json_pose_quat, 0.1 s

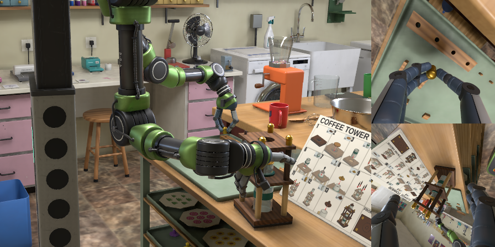R 379 -441 226, 57 53 -63, -81 22 -55, 126, tips 0 -75 146, 12 74 147, -12 74 147. L 605 418 89, 0 0 -100, 65 -76 0, 9, tips 0 14 144, 12 -12 146, -12 -14 147. Base. Camera -198 -1606 725, 28 92 -27, 96 -29 2
{"right": {"position": [0.379, -0.441, 0.226], "rotation": [0.433, -0.625, 0.649, -0.005], "gripper": 0.126, "thumb": [0.000, -0.075, 0.146], "index": [0.012, 0.074, 0.147], "middle": [-0.012, 0.074, 0.147]}, "left": {"position": [0.605, 0.418, 0.089], "rotation": [0.000, -0.938, -0.348, 0.000], "gripper": 0.009, "thumb": [0.000, 0.014, 0.144], "index": [0.012, -0.012, 0.146], "middle": [-0.012, -0.014, 0.147]}, "base": [0.000, 0.000, 0.000]}

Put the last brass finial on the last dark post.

{"left": {"position": [0.592, 0.367, 0.114], "rotation": [0.000, -0.946, -0.323, 0.000], "gripper": 0.000, "thumb": [0.000, 0.002, 0.139], "index": [0.012, -0.002, 0.142], "middle": [-0.012, -0.002, 0.142]}}
